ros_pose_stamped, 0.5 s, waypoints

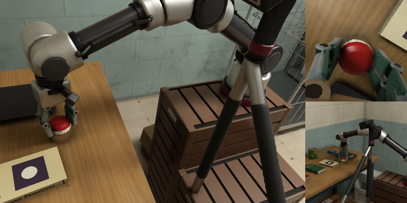R 203 656 57, 0 0 -100, -35 94 0, 60. Camera -320 630 572, 68 -34 -65, -36 -93 11
pose: {position: {x: 0.2030, y: 0.6560, z: 0.0570}, orientation: {x: 0.176, y: -0.984, z: -0.002, w: 0.001}}
gripper: {position: 0.0597}

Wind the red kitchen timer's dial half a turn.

pose: {position: {x: 0.2027, y: 0.6559, z: 0.0530}, orientation: {x: 0.135, y: -0.991, z: 0.002, w: 0.003}}
gripper: {position: 0.0537}
